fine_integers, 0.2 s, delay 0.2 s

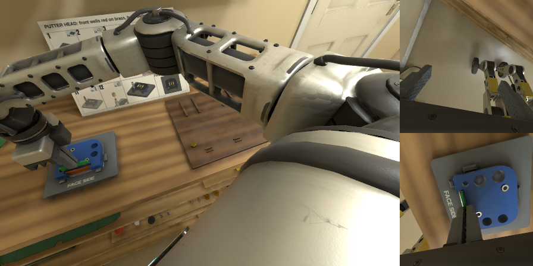R 468 45 66, 0 0 -100, 93 -38 0, 3. L 310 342 224, 0 0 -100, -7 -100 0, 110. Base. Head -44 51. Camera 95 -53 435, 46 -43 -78, -69 -72 0
46792,4507,6598,-26060,-17492,58,295,31034,34175,22404,-31383,1082,22,11000,0,0,0,-7622,8899

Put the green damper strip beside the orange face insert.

46889,4533,5814,-26065,-17492,55,0,31044,34149,22385,-31382,1082,23,11000,-1,0,-3,-7592,8887
